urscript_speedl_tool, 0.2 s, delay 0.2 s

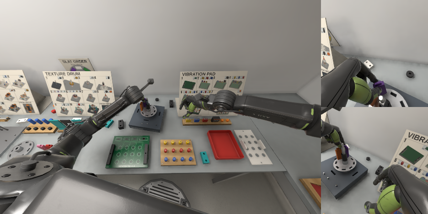R 120 451 362, -41 91 -7, -18 0 98, 28, tips 15 17 124, 15 77 125, 6 43 74, -10 40 66, -21 39 59. L -113 490 491, 29 92 26, 63 2 -78, 0, tips 16 -35 124, 16 -54 125, 7 -45 63, -10 -43 56, -22 -41 51. Base. Camera 615, 0 75 66, 100 0 0

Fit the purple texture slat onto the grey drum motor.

speedl(in_tool([0.000, 0.000, 0.000, 0.00, 0.00, 0.00]), a=5) # right
rq_move(181) # right
set_thumb([0.000, 0.000, 0.000]) # right
set_index([0.000, 0.000, 0.000]) # right
set_middle([0.000, 0.000, 0.000]) # right
set_ring([0.000, 0.000, 0.000]) # right
set_little([0.000, 0.000, 0.000]) # right
speedl(in_tool([-0.003, 0.004, 0.013, 0.00, 0.00, 0.00]), a=5) # left
rq_move(255) # left
set_thumb([0.000, 0.000, 0.000]) # left
set_index([0.000, 0.000, 0.000]) # left
set_middle([0.000, 0.000, 0.000]) # left
set_ring([0.000, 0.000, 0.000]) # left
set_little([0.000, 0.000, 0.000]) # left
set_base([0.000, 0.000, 0.00])
